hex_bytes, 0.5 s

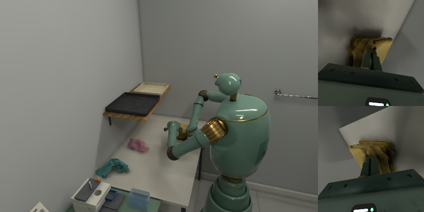R 242 936 1399, 9 68 73, -27 72 -63, 4. L 144 936 1432, 30 68 66, 19 -72 66, 4. Base. Camera 1010, -1 43 90, 100 3 0

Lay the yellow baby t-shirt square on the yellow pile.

8088588308107F380EFC68067B2828800800800FFF800800800
